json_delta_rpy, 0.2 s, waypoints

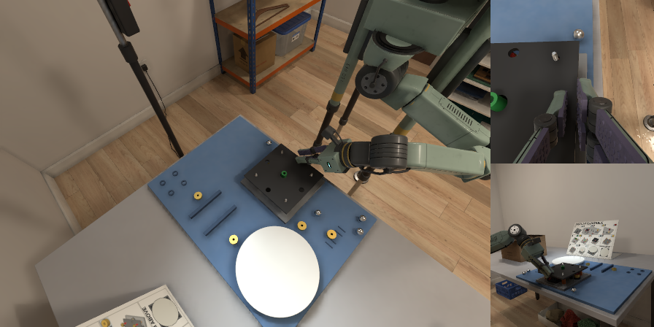R 519 -24 75, 10 -70 -71, -99 -3 -11, 9. Base. Camera 894 138 666, -34 -40 -85, -71 70 -4

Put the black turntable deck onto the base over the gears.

{"arm": {"position": {"x": 0.0, "y": 0.0, "z": -0.1}, "rotation": {"roll": 0.0, "pitch": -0.2, "yaw": 0.0}, "grip": 0.20}}
